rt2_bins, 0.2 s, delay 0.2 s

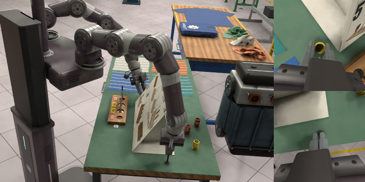R 184 -573 889, 18 19 -97, 70 -71 0, 6. L 469 -135 853, 0 -55 -84, -100 1 -1, 26. Base. Camera -600 -1136 1732, 61 61 -51, 73 -68 6

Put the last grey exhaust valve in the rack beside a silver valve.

0 128 128 132 128 128 128 246 128 128 128 128 128 128 198 128 128 128
